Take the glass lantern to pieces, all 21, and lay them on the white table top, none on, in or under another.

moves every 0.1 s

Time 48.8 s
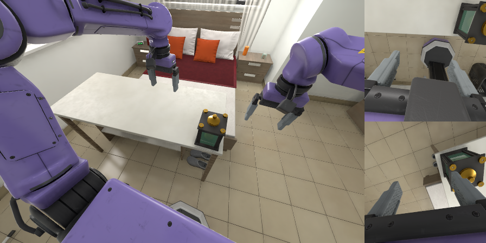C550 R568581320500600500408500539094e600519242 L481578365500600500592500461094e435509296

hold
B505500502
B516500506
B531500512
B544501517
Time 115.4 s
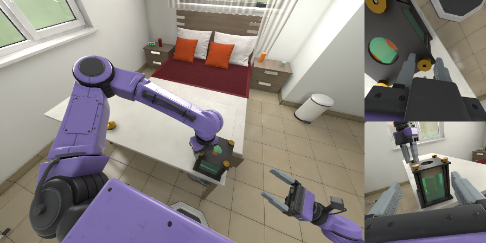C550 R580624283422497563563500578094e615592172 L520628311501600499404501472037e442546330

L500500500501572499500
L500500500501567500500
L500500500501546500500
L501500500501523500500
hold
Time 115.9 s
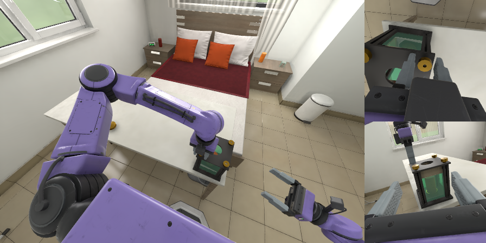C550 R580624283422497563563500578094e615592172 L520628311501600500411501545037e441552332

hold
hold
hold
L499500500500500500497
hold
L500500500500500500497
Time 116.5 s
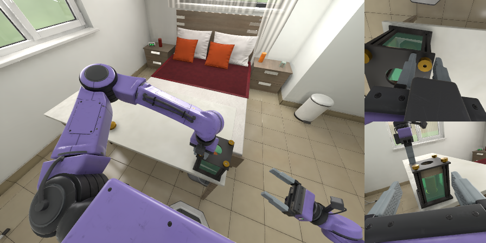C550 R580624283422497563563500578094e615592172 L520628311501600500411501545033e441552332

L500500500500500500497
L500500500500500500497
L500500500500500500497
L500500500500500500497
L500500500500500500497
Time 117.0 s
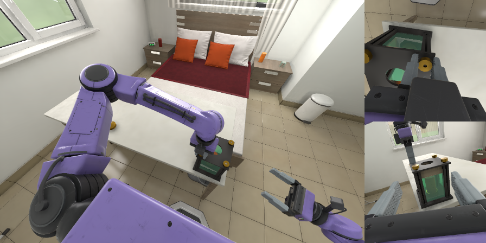C550 R580624283422497563563500578094e615592172 L520628311501600500411501545025e441552332

L500500500500500500497
L500500500500500500497
L500500500500500500497
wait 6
L500500500499487500500
L500500500499465500500
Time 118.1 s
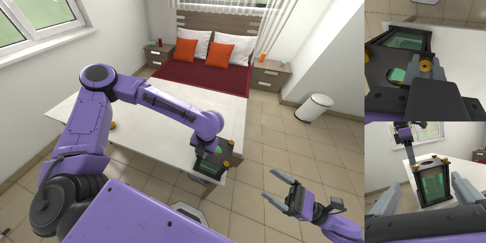C550 R580624283422497563563500578094e615592172 L520628311501600500409501542023e441552332

L500500500499445500500
L500500500499436500500
L500500500499434500500
L500500500499434501500
L500500500499433501500
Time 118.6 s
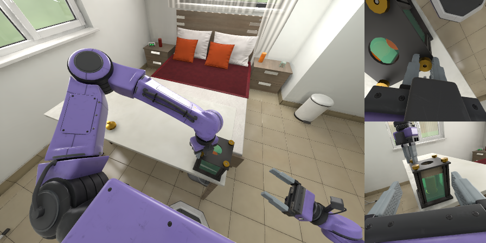C550 R580624283422497563563500578094e615592172 L520628311502600499412501452024e444540327

L500500500499433501500
L500499500499433501500
L500499500499433501500
L500499500499433501500
L500499500499434501500
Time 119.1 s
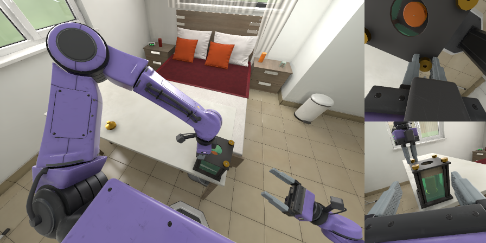C550 R580624283422497563563500578094e615592172 L520628311502600499499499400024e450525317

L500499499499434501500
L500499499499434501500
L500499499499433501500
L500499500499446500500
L500499500500468500500
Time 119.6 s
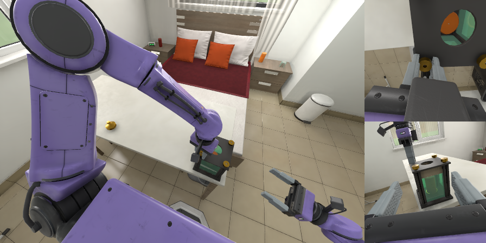C550 R580624283422496563563500578094e615592172 L520628311502600499584498446024e459514304

hold
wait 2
L500499500500500500500
L499498499
hold
hold
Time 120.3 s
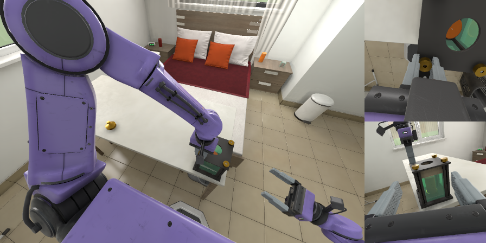C550 R580624283422497563563500578094e615592172 L520628311502600499589498455023e460513302

hold
L499500499500500500514
hold
hold
L500500500
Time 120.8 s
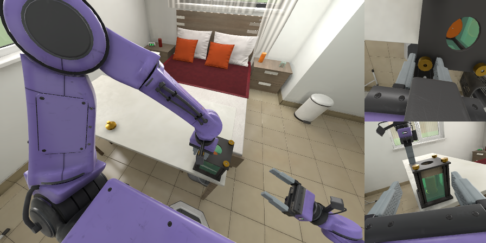C550 R580624283422496563563500578094e615592172 L520628311502600499589498455037e461513302

hold
hold
hold
L500500500500503500500
L500500500500522500500
L500500500501546499500
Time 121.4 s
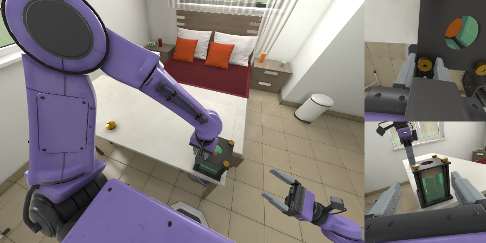C550 R580624283422496563563500578094e615592172 L520628311501600499586498448037e460514303

L500500501501564499500
L500500501501570499500
L500500501501571500500
L500500500501571499500
L500499500501571499500
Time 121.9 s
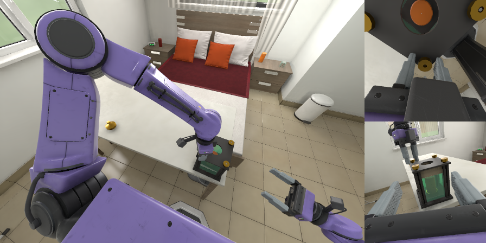C550 R580624283422497563563500578094e615592172 L520628311502600499497499400037e452523315

L500499500501571499500
L500500500502571499500
L500500500502572499500
L500500500502572499500
L500500500501571500500
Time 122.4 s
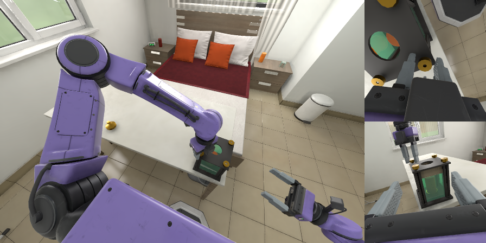C550 R580624283422497563563500578094e615592172 L520627311502600499409501460037e445534324

L500500500501571500500
L500500500501568499500
L500500500501549499500
hold
L500500500500508500500
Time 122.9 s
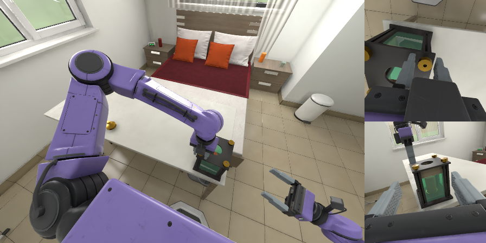C550 R580624283422497563563500578094e615592172 L520627311501600499409502542037e443542328

hold
hold
hold
L499500499500499500497
hold
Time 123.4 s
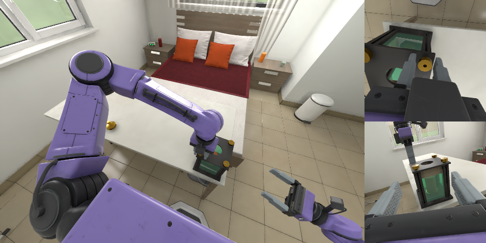C550 R580624283422497563563500578094e615592172 L520627311501600499411502545034e443542328

L500500500500500500497
hold
L500500500500500500497
hold
L500500500500500500497
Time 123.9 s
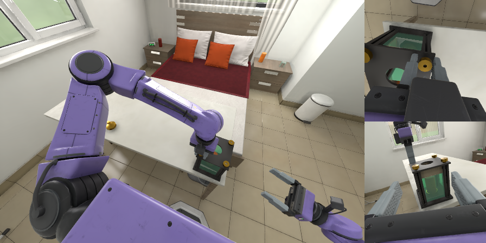C550 R580624283422497563563500578094e615592172 L520628311501600499411502545026e443542328

L500500500
L500500500500500500497
hold
L500500500500500500497
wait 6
L500500500500489500500
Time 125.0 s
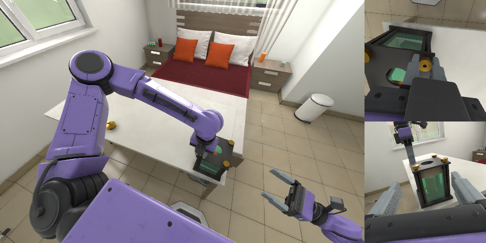C550 R580624283422497563563500578094e615592172 L520628311501600499411501545023e443542328

L500500500500468500500
L500500499499448500500
L500500499499437500500
L500500499499433501500
L500500499499433501500
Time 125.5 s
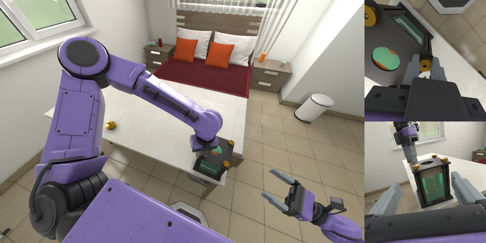C550 R580624283422497563563500578094e615592172 L520628311502600499401502483023e446532323

L500500500499433501500
L500500500499433501500
L500500500499433501500
L500500500499434501500
L500499500499434501500
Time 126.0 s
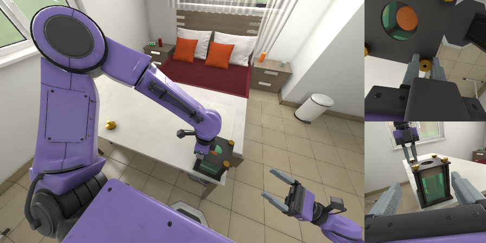C550 R580624283422496563563500578094e615592172 L520628311502600499476500403023e454519311

L500499500499433501500
L500499500499433501500
L500499500499433500500
L500499500499434500500
L500499500499444500500
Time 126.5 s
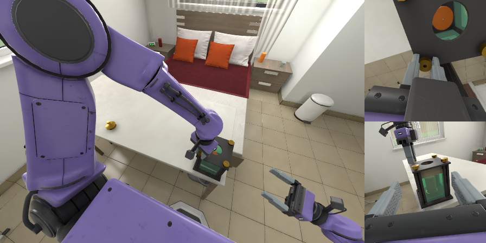C550 R580624283422497563563500578094e615592172 L520627311502600499572498431023e464511296

L500499500499466501500
hold
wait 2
L500498500500500500500
hold
L500497500
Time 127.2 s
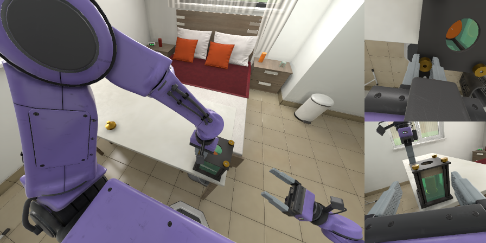C550 R580624283422497563563500578094e615592172 L520627311501600499590498456023e467510292

hold
hold
L500500500500500500514
hold
hold
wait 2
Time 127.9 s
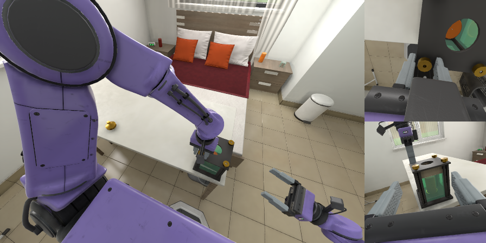C550 R580624283422496563563500578094e615592172 L520627311501600499590498456037e467510292

L499500499500509500500
L499500499500532500500
L499500500501555499500
L500500501501567499500
L500500501501571499500
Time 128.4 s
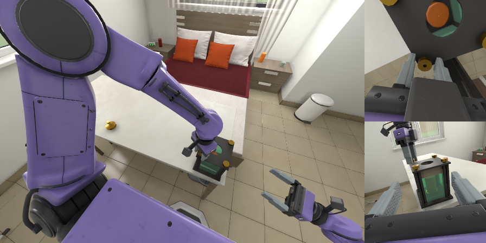C550 R580624283422496563563500578094e615592172 L520627311501600499553498415037e462512299

L500500500501571500500
L500500500501571499500
L500500500501571499500
L500500500501571499500
L500500500502571499500
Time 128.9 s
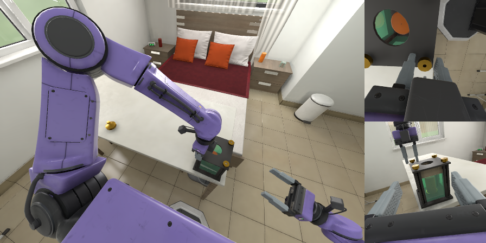C550 R580624283422497563563500578094e615592172 L520627311501600499437500422037e453521313

L500500500502571499500
L500500500502571499500
L500500500501571499500
L500500500501571500500
L500501500501562500500
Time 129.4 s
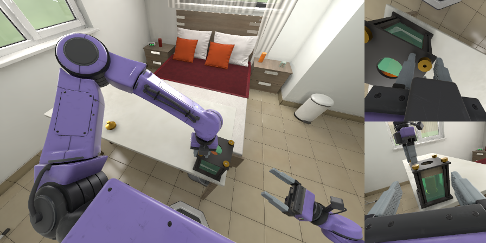C550 R580624283422497563563500578094e615592172 L520627311501600499401502511037e446532323

L500500500501539500500
L501500500500517499500
hold
hold
hold
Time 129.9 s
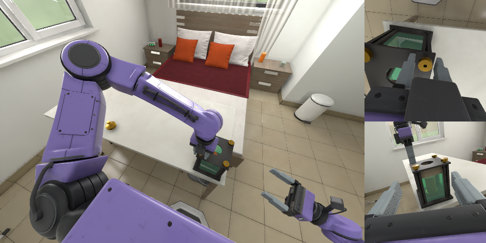C550 R580624283422497563563500578094e615592172 L520628311502600499411502545037e445536325

L500500500500500500497
hold
L500500500500500500497
hold
L499500500500499500497
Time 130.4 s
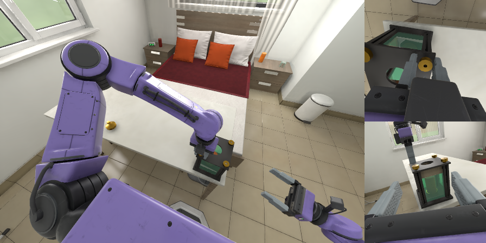C550 R580624283422497563563500578094e615592172 L520628311502600499410502545028e445536325

hold
L500500500500500500497
hold
L500500500500500500497
hold
